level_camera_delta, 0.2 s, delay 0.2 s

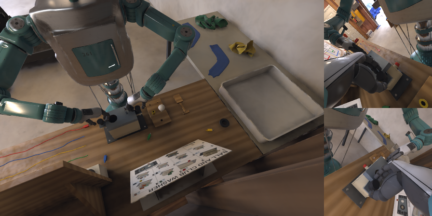R -315 689 335, 0 100 0, 87 0 50, 38, tips 15 21 124, 24 73 125, 6 74 125. L -129 690 414, 1 100 1, 98 -1 17, 39, tips 14 -20 124, 23 -74 125, 7 -74 125. Base. Camera 863, 0 86 51, 100 0 0

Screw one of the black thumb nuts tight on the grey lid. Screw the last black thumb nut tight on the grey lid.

R501500500500420500501t500500500i500500501m500500500 L499500501499420501501t500500500i500500500m500500500 B500500500
